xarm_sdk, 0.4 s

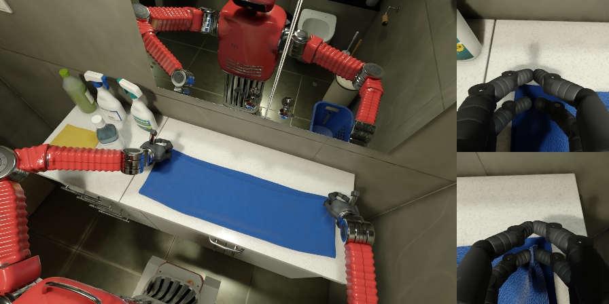R 674 -552 66, 70 0 -71, 0 -100 0, 0, tips 18 -4 147, 18 5 148, -18 9 145, -18 -8 145. L 664 164 68, 71 -1 -71, 0 -100 0, 0, tips 19 6 146, 18 -6 147, -18 -9 145, -18 10 145. Camera 257 -206 922, 48 11 -87, 32 -95 5
right.set_servo_cartesian([673.9, -552.5, 66.2, -179.7, -44.7, -0.4])
right.set_gripper_position(0)
right.move_thumb(18.3, -4.1, 146.7)
right.move_index(18.4, 5.1, 147.8)
right.move_middle(-18.4, 8.8, 144.9)
right.move_ring(-18.4, -8.4, 144.6)
left.set_servo_cartesian([663.7, 164.2, 67.6, 179.8, -45.1, -0.1])
left.set_gripper_position(0)
left.move_thumb(18.8, 6.2, 146.2)
left.move_index(18.4, -6.5, 146.7)
left.move_middle(-18.4, -8.5, 144.7)
left.move_ring(-18.4, 10.0, 144.8)

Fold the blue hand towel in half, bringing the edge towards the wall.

right.set_servo_cartesian([673.7, -552.6, 66.3, -179.7, -44.7, -0.4])
right.move_thumb(18.3, 21.7, 130.4)
right.move_index(18.4, -33.3, 120.3)
right.move_middle(-18.4, -23.0, 125.3)
right.move_ring(-18.4, 23.3, 125.0)
left.set_servo_cartesian([662.5, 164.5, 65.5, 179.8, -45.1, -0.1])
left.move_thumb(18.3, 5.9, 144.8)
left.move_index(18.4, -4.2, 144.9)
left.move_ring(-18.4, 9.9, 144.7)
